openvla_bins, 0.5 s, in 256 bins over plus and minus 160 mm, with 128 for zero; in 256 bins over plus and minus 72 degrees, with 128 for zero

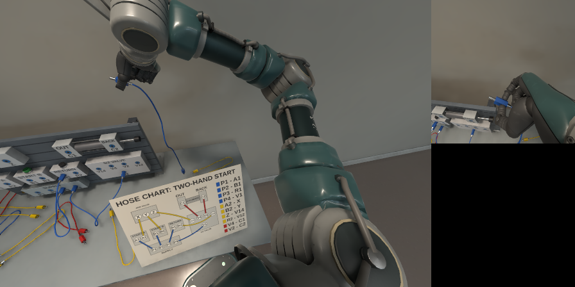R -233 -150 371, -60 55 58, -3 -74 67, 3, tips 18 34 106, 18 59 108, 7 45 63, -10 43 56, -22 42 51. Base. Head -33 48. Camera 1450, 0 -67 -74

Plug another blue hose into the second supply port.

128 128 128 128 128 128 0 128 128 128 128 127 127 128 128 128 128 128 128 128 128 128 119 169 126 128 128
